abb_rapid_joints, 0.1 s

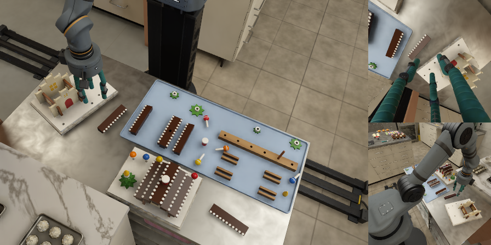R joints -11 13 40 104 -11 41 92, 592 17 144, 0 0 -100, 97 -25 0, 57. Torso joints 855. Base. Camera 1063 495 1008, -50 -15 -85, -42 90 8
MoveAbsJ [-11.3,13.3,40.5,103.7,-11.0,41.5,91.7], vmax, fine, tool0;
g_MoveTo 56.5;
Set_torso [855.0];
Set_base [0.0,0.0,0.0];

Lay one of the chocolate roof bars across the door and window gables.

MoveAbsJ [-13.8,15.2,41.4,103.7,-10.7,40.4,102.1], vmax, fine, tool0;
Set_base [0.0,0.2,0.0];
